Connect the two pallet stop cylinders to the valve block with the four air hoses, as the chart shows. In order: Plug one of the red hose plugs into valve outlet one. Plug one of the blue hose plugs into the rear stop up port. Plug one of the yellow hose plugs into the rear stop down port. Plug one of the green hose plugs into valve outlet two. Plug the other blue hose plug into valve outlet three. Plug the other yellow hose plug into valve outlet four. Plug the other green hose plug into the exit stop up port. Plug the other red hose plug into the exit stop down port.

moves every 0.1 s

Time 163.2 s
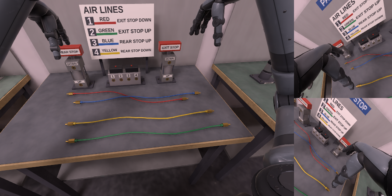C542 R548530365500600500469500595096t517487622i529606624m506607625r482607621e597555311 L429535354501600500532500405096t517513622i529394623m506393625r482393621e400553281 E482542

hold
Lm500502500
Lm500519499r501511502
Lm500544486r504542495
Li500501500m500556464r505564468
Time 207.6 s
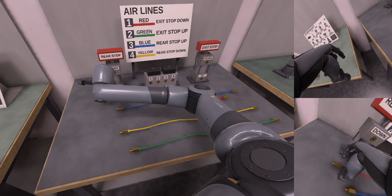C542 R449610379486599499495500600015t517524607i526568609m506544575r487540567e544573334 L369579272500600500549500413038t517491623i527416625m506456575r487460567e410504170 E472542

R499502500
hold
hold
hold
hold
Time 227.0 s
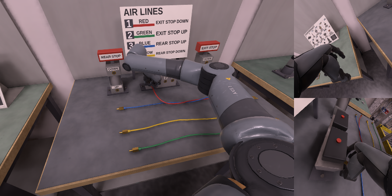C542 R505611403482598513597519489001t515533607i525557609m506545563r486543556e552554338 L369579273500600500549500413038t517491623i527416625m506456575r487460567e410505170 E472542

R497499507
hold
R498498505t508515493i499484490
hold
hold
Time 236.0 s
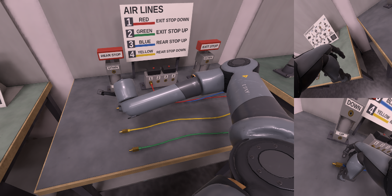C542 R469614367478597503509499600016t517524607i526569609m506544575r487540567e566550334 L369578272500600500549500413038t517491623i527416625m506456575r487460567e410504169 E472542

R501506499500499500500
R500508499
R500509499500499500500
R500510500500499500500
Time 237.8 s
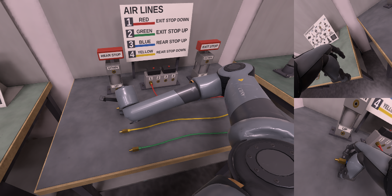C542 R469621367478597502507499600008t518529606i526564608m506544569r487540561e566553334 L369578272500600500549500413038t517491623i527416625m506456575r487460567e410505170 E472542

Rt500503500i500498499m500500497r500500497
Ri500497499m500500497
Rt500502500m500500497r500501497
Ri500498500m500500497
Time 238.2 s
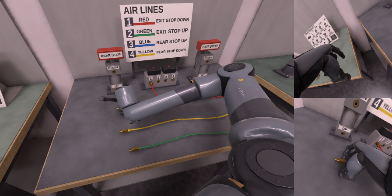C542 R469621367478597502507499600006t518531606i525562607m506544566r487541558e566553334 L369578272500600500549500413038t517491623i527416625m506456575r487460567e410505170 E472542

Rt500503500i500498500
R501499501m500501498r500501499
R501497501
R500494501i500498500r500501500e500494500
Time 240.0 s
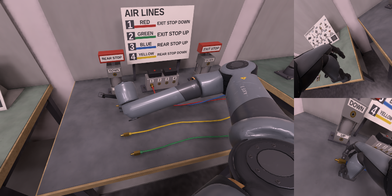C542 R469616367478597503507499600004t518532607i525561608m506544567r487541560e566552335 L369579273500600501549500413038t517491623i527416625m506456575r487460567e410504171 E472542

Rm500500501r500500501 B520500500
Rt500501500i500499500
Rt499501501i500499501m500500507r500499507
Rt499503501i500497501m500500507
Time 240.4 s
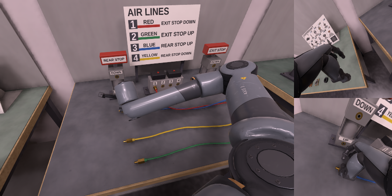C542 R469617367478598502507499600002t518533607i525560608m506544569r487541562e567552334 L369579272501600500549500413038t517491623i527416625m506456575r487460567e410504170 E472542

Rt499504501i499496501
Ri500496500
Rt500504500i499495500
Rt500503500i499495500
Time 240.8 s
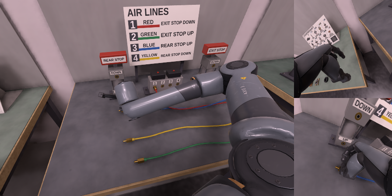C542 R469617367478598502507499600000t517537608i525555609m506544575r487540567e567551333 L369579272501600500549500413038t517491623i527416625m506456575r487460567e411504169 E472542

Rt500504500i499495500
Rt500504500
Rt500500499i500499500
Rt501502498i500497498m500500499r500500499
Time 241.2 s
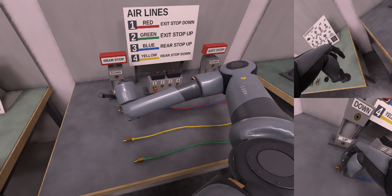C542 R469617367478597502507499600000t517540608i524551609m506544575r487540567e567552334 L369579272500600500549500413038t517491623i527416625m506456575r487460567e410504170 E472542

R501499499t501505497i499494496m500500497r500500497
R501499498500501500500t501505498i500495497
R502499497500502500500t501502499i500500499m500500499r500500499
R502500497500502499500t501496500i501506500m500500502r500500502
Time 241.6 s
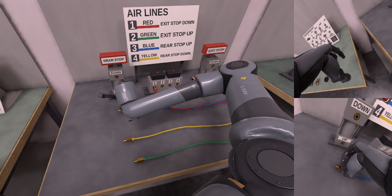C542 R470616366478597503509499600000t517540607i524550608m506544572r487540564e567552334 L369579272500600500549500413038t517491623i527416625m506456575r487460567e410504170 E472542

R503500497500503499500t501495501i501508501
R503500495500504499500t500495501m500500502
R504500494500504499500t500494501i501506501
R503500495500504499500
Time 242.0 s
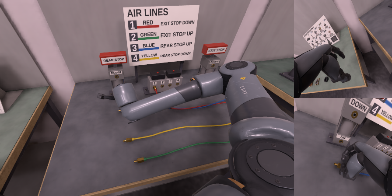C542 R471617364479598504514499599000t517535608i525558609m506544575r487540566e566552334 L369579272500600500549500413038t517491623i527416625m506456575r487460567e410504170 E472542

R503500496500504499500t500494500i501506500
R503500497500504499500t500497500i501503500
R503499498499505499500t500494501i501506500
R502500498499504499500t500497500i500503500
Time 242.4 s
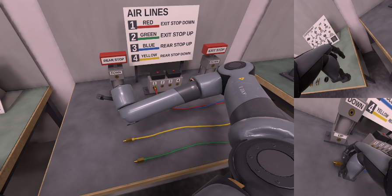C542 R473616363481598505521499598008t517529608i525564609m506544575r487540566e565552334 L369579272500600500549500413038t517491623i527416625m506456575r487460567e410504170 E472542

R500501499500503499500t500494501i501505500
R500504500500503499500t500496500
R499508500t500497500
R500511500t500499499
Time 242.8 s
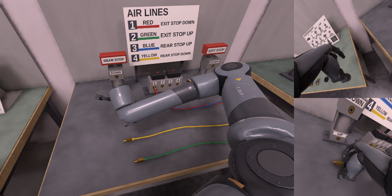C542 R472618363482598505524499597015t517524608i526568609m506544575r487540566e564554335 L369579272500600500549500413038t517491623i527416625m506456575r487460567e410504170 E472542

R501510500
R500507500
R500506500
R500505500
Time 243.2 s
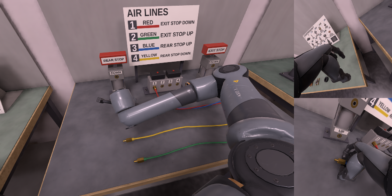C542 R473622363482598505524499597015t518524607i526568609m506544575r487540566e563555335 L369579272500600500549500413038t517491623i527416625m506456575r487460567e410504170 E472542

R500504500
hold
R501504500500500500500
Ri500499500
Rt500500501
hold
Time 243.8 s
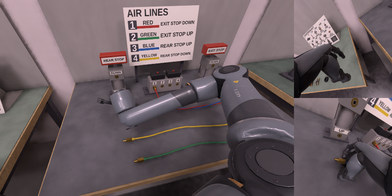C542 R472622363482598505524499597015t518524607i526568609m506544575r487540566e563556335 L369579272500600500549500413038t517491623i527416625m506456575r487460567e410504170 E472542

hold
Rt500502501i500497500
Rt500504501i500495500
hold
Rt500504501i500495500
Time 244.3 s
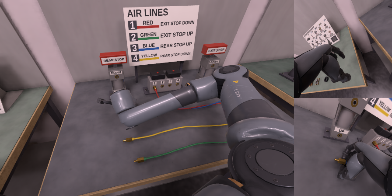C542 R472622363482598505524499597010t518527607i525563609m506544575r487540566e563556335 L369579273500600500549500413038t517491623i527416625m506456575r487460567e410504170 E472542

Ri500495500
Ri500495500
Rt499503501i499495500
Rt499500500i500499499
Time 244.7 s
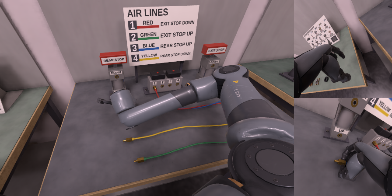C542 R472622363482598505524499597006t518529607i525559610m506544575r487540566e563556335 L369579272500600500549500413038t517491623i527416625m506456575r487460567e410504170 E472542

Rt500502499i500497498m500500498r500500499
Rt501506498i500495496m500500497r500500497
Rt501510496i499490494
Rt501513495i499487492m500500497r500500497e498496501
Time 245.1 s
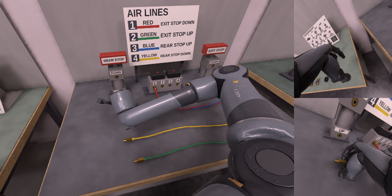C542 R472622363482598505524499597004t518530606i525558608m506544572r487540564e563556335 L369579272500600500549500413038t517491623i527416625m506456575r487460567e410504170 E472542

Ri499488493m500500497r500500497e497485502
Rt502513496i499486493m500500497e494477503
Rm500500497r500500497e492472503
Rm500500497r500500497e490471502 Le500499500
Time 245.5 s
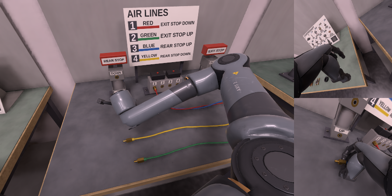C542 R472623363482598505524499597003t517531606i525558608m506544568r487540561e561548336 L369580272500600500549500413038t517491623i527416625m506456575r487460567e410505170 E472542

Re488471501
R501503500m500500497r500501497e487472499
Re486472499
Re485473498
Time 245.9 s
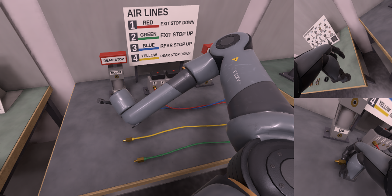C542 R472623363482598505524499597003t517531606i525557608m506544565r487541557e555535336 L369579272500600500549500413038t517491623i527416625m506456575r487460567e410505170 E472542

Rt503513495m500501498r500501499e486477497
R501502500
R501500500
R500498500
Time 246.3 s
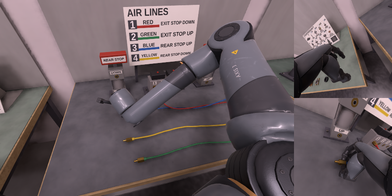C542 R473622362482598505524499597003t516531607i525556608m506545564r487542557e552528335 L369579272500600500549500413038t517491623i527416625m506456575r487460567e410504170 E472542

R500495499t503512495i499489494r500501500
R500493499t503508496i499494497m500500499r500501499
R500493501t503506498i500496499
R500495501
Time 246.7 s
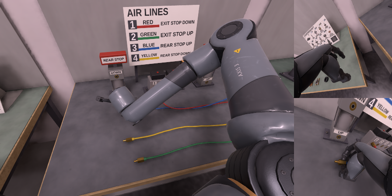C542 R473619363482598505524499597004t516530608i525557608m506545563r486543556e553527335 L369579272500600500549500413038t517491623i527416625m506456575r487460567e410504170 E472542

R500497501500501500500t503506497
R499498501500502500500
R499497500500503500500
R500497499500504500500
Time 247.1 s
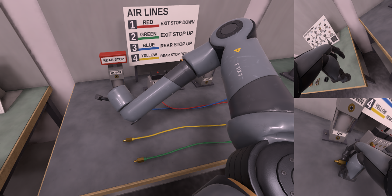C542 R472618363482598506528499596004t517530607i525557609m506545563r486543556e552526334 L369579272500600500549500413038t517491623i527416625m506456575r487460567e410504170 E472542

R500497499500505500500
R500497500500506499500
R499496500500507499500e491496500
R498496500500507500500
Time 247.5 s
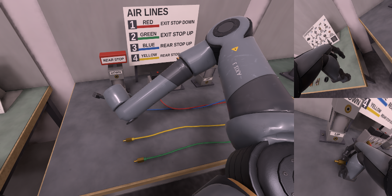C542 R472617362483598507537499593004t517530607i525557609m506545563r486543556e550525334 L369579272500600500549500413038t517491623i527416625m506456575r487460567e410504170 E472542

R498496500500508500500
R499495500500509499500
R499495500500510499500
R498496500500511499500
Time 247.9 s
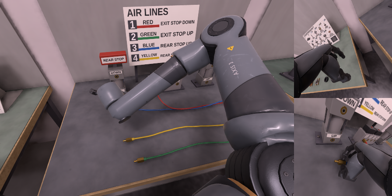C542 R471615362485598510550499587004t517530607i525557609m506545563r486543556e546525335 L369579272500600500549500413038t517491623i527416625m506456575r487460567e410504170 E472542

R497496500500512499500
R498497501500512499500
R498498501500512500500e486499500
R498500501500512500500
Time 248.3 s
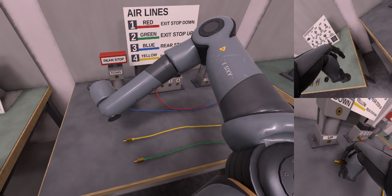C542 R470614363488599512565499576004t517530607i525557609m506545563r486543556e540526335 L369579272500600500549500413038t517491623i527416625m506456575r487460567e410504170 E472542

R498500502500512499500
R498500502500512499500
R497499502500512499500
R498500502499512499500
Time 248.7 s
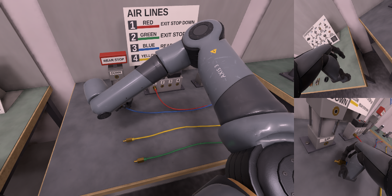C542 R469614364491599514578498563004t517530607i525557609m506545563r486543556e535527335 L369579272500600500549500413038t517491623i527416625m506456575r487460567e410504170 E472542

R498501502499512500500
R498501503500512499500
R498500503500511499500
R498499503500511500500
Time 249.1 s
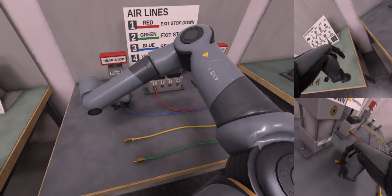C542 R468614365495599514588498548004t517530607i525557609m506545563r486543556e530530335 L369579272500600500549500413038t517491623i527416625m506456575r487460567e410504170 E472542

R498499504500512500500
R498500504499512499500e487503498
R497502503499512499500e477488491
R497501504499512499500e463468479
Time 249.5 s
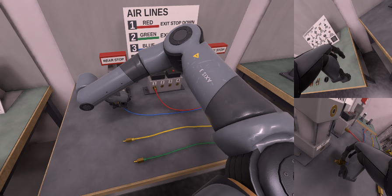C542 R467615366498599514595497531004t517530607i525557609m506545563r486543556e523529333 L369579272500600500549500413038t517491623i527416625m506456575r487460567e410504170 E472542

R497498505500512500500t502507497m500500501r500500501e462469476
R497497506501512500500t502509496i499493496e472485482
R498499506500511499500t502510495i499492495e479498489
R498500506500510500500e483503492
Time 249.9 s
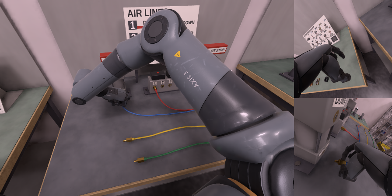C542 R466614369501599514599497514004t517531607i525557608m506545564r486543557e510521325 L369579272500600500549500413038t517491623i527416625m506456575r487460567e410504170 E472542

R498501507500510500500t503506497i500496498m500500499e487506495
R499501507500509500500
R499501506500508500500e491508498
R499501505500507500500
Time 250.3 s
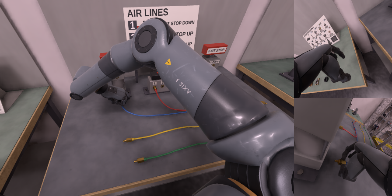C542 R465615371503599514600497500004t518531607i525558608m506545563r486543557e505524324 L369579272500600500549500413038t517491623i527416625m506456575r487460567e410504170 E472542

R498500505500506500500
R499500505500505500500
R499501504500504500500e494507498
R499501503500503500500
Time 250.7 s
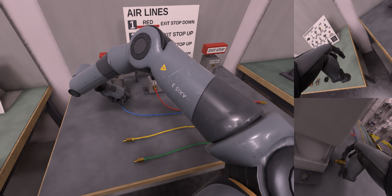C542 R465615373504599513600497493004t518531607i525558608m506545563r486543557e502527323 L369579272500600500549500413038t517491623i527416625m506456575r487460567e410504170 E472542

R500500503500503500500
R500500502
hold
hold
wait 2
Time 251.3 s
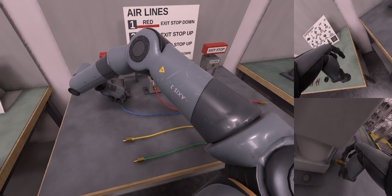C542 R465615374504599513600497491004t518531607i525558608m506545563r486543557e502529323 L369579272500600500549500413038t517491623i527416625m506456575r487460567e410504170 E472542

hold
hold
hold
hold
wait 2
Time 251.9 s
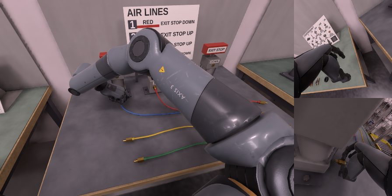C542 R465615374504599513600497491004t518531607i525558608m506545563r486543557e502529323 L369579272500600500549500413038t517491623i527416625m506456575r487460567e410504170 E472542

R500500501500501500500
R500500503
R500500504499501500500
R500500504498501499500
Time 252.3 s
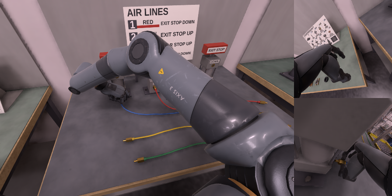C542 R465615376505599512599497490004t518531607i525558608m506545563r486543557e501530323 L369579272500600500549500413038t517491623i527416625m506456575r487460567e410504170 E472542

R500499505498501499500
R500499505499501500500
R500500503499501500500
R499500502
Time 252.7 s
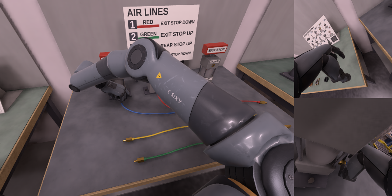C542 R465615377505599510599496488004t518531607i525558608m506545563r486543557e500533323 L369579272500600500549500413038t517491623i527416625m506456575r487460567e410504170 E472542

R499499503
R499499503
R500500503
R500501503
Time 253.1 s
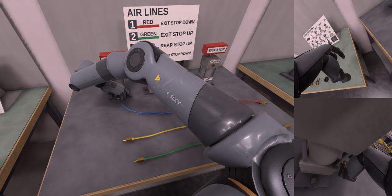C542 R464615379506599510599496488004t518531607i525558608m506545563r486543557e500535323 L369579272500600500549500413038t517491623i527416625m506456575r487460567e410504170 E472542

hold
R499500502
R499500503t502507497i499493497m500500501
R499500503t502508496i499492496
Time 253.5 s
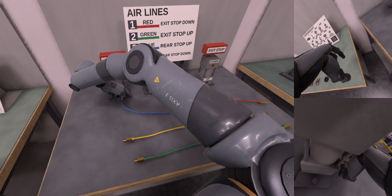C542 R464615379505599510599496488003t517531606i525558609m506545563r486543557e499536323 L369579272500600500549500413038t517491623i527416625m506456575r487460567e410504170 E472542

Rt502510496i499490495
Rt503511495i499489494
R500499502t504512495i499488493
Rt504512495i499487493
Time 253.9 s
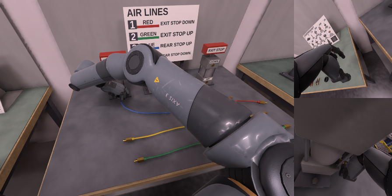C542 R464615379505599510599496488002t517532606i525557608m506545564r486543557e499536323 L369579272500600500549500413038t517491623i527416625m506456575r487460567e410504170 E472542

Rt504514494i499485492
hold
hold
hold
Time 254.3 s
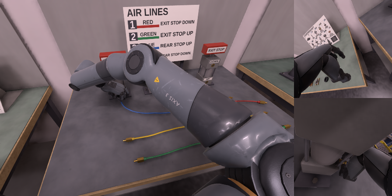C542 R464615379505599510599496488002t516533606i525557609m506545564r486543557e499536323 L369579272500600500549500413038t517491623i527416625m506456575r487460567e410504170 E472542

R500500500
R500500498
R500500498
R500500497t504510496i499489494
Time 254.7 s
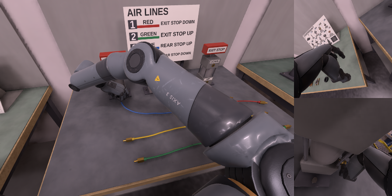C542 R464615378505599510599496488002t516532606i525557609m506545564r486543557e500535323 L369579272500600500549500413038t517491623i527416625m506456575r487460567e410504170 E472542

R500501498t504506498i500493497m500500499r500500499
hold
R500501501
hold
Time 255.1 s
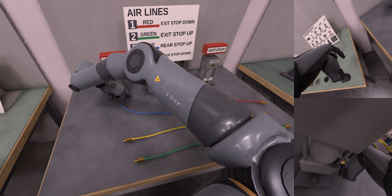C542 R464616378505599510599496488003t518531607i525557609m506545563r486543556e499536323 L369579272500600500549500413038t517491623i527416625m506456575r487460567e410504170 E472542

R500500501
R499500502
R499500502
R499500503
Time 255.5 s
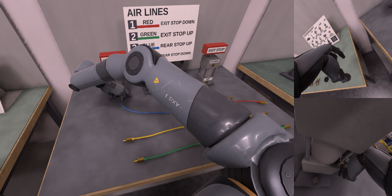C542 R464616379505599510599496488003t518531607i525557609m506545563r486543556e499537323 L369579272500600500549500413038t517491623i527416625m506456575r487460567e410504170 E472542

R499500503
R500499503
R500499503t502509496i499491495m500500501r500500501
Rt503510496i499490495
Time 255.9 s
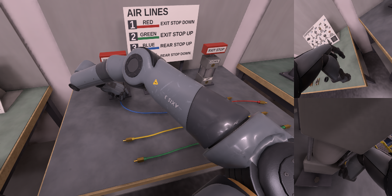C542 R463616380506599510599496488003t517531607i525557609m506545563r486543556e498538323 L369579272500600500549500413038t517491623i527416625m506456575r487460567e410504170 E472542

Rt503512495i499488493
Rt504513494i499487492
Rt504514493i499486491
Rt504514493i499485491
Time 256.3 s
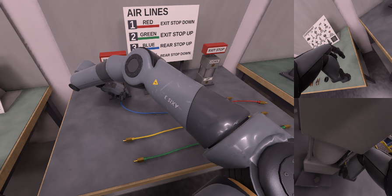C542 R463616380506599510599496488002t517532607i525557609m506545564r486543557e498538323 L369579272500600500549500413038t517491623i527416625m506456575r487460567e410504170 E472542

hold
hold
R500499503501500500500
R500500504503500501500
R500499504504500501500
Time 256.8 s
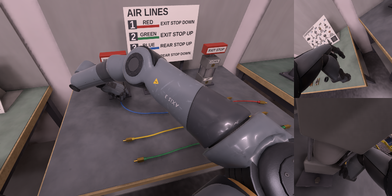C542 R463616381505599513599497488002t517532606i525557609m506545564r486543557e499538323 L369579272500600500549500413038t517491623i527416625m506456575r487460567e410504170 E472542

R500498505504500501500
R499499505503500500500
R498499505503500500500
R498500506503500501500
